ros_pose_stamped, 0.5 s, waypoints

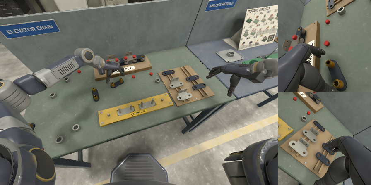R 431 -369 1042, 0 0 -100, 90 43 0, 96, tips 15 -12 123, 21 106 124, 4 106 125, -13 107 122, -28 104 102. L 595 151 913, 0 0 -100, -60 80 0, 96, tips 15 10 124, 24 -104 125, 6 -104 126, -10 -40 66, -22 -39 60. Base. Head 0 54. Camera 106 -1 1436, 58 0 -81, 0 -100 0
right_pose: {position: {x: 0.4312, y: -0.3687, z: 1.0423}, orientation: {x: 0.534, y: 0.846, z: 0.001, w: 0.001}}
right_gripper: {position: 0.0960}
right_thumb: {thumb_x: 0.0150, thumb_y: -0.0120, thumb_z: 0.1231}
right_index: {index_x: 0.0211, index_y: 0.1056, index_z: 0.1242}
right_middle: {middle_x: 0.0040, middle_y: 0.1063, middle_z: 0.1253}
right_ring: {ring_x: -0.0125, ring_y: 0.1067, ring_z: 0.1216}
right_little: {little_x: -0.0281, little_y: 0.1044, little_z: 0.1022}
left_pose: {position: {x: 0.5951, y: 0.1514, z: 0.9134}, orientation: {x: 0.314, y: -0.949, z: 0.000, w: 0.002}}
left_gripper: {position: 0.0960}
left_thumb: {thumb_x: 0.0151, thumb_y: 0.0103, thumb_z: 0.1236}
left_index: {index_x: 0.0237, index_y: -0.1038, index_z: 0.1250}
left_middle: {middle_x: 0.0059, middle_y: -0.1039, middle_z: 0.1256}
left_ring: {ring_x: -0.0098, ring_y: -0.0404, ring_z: 0.0657}
left_little: {little_x: -0.0216, little_y: -0.0390, little_z: 0.0598}
base: {forward: 0.0000, left: 0.0000, turn_left: 0.000}
head: {pan: 0.000, tilt: 0.948}

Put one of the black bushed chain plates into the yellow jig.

right_pose: {position: {x: 0.4315, y: -0.3688, z: 1.0422}, orientation: {x: 0.534, y: 0.846, z: 0.000, w: 0.001}}
left_pose: {position: {x: 0.5951, y: 0.1504, z: 0.8766}, orientation: {x: 0.314, y: -0.949, z: 0.000, w: 0.002}}
left_thumb: {thumb_x: 0.0152, thumb_y: 0.0104, thumb_z: 0.1239}
left_index: {index_x: 0.0237, index_y: -0.1038, index_z: 0.1252}
left_middle: {middle_x: 0.0060, middle_y: -0.1037, middle_z: 0.1256}
left_little: {little_x: -0.0214, little_y: -0.0391, little_z: 0.0599}
base: {forward: -0.0001, left: 0.0000, turn_left: 0.000}
